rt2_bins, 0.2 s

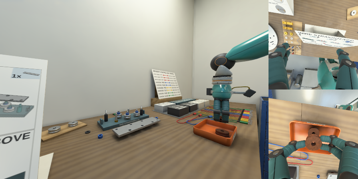R 213 -563 60, 0 0 -100, -10 99 0, 31, tips 0 -26 129, 12 23 131, -12 22 131. L 487 283 377, 0 0 -100, 0 -100 0, 126, tips 0 75 145, 12 -74 147, -12 -74 147. Base. Head -41 2. Camera 175 -60 200, 75 -66 -4, -66 -75 0

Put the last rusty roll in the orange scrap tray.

0 127 128 118 128 128 128 221 128 128 128 128 128 128 128 128 128 128 128 128 128 128 128 0 128 128 128 128 128 128 128 128 128 128 128 128 128 128
